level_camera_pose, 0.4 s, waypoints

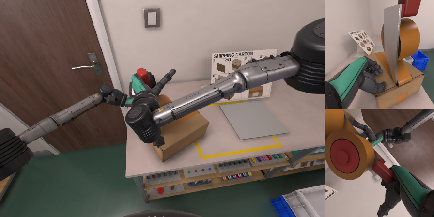R -11 254 382, 54 -4 84, -80 29 53, 39, tips -12 -14 116, 20 40 65, 5 40 65, -9 35 62, -20 33 61. L -54 475 392, 47 80 -37, -83 27 -48, 28, tips 15 -26 124, 21 -68 125, 4 -68 126, -12 -69 122, -28 -71 109. Base. Head 0 45. Camera 1430, 0 72 69, 100 0 0
R497564345554496584420529553039t500500500i500500500m500500500r500500500l500500500 L487619348547580463417527452028t500500500i500500500m500500500r500500500l500500500 B500500500 E500500

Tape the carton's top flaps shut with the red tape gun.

R495563345554492584421530553040t500501501i500502495m500503496r500502494l501502497 L487621348547580464417528452033t488506500i500499500r499499501
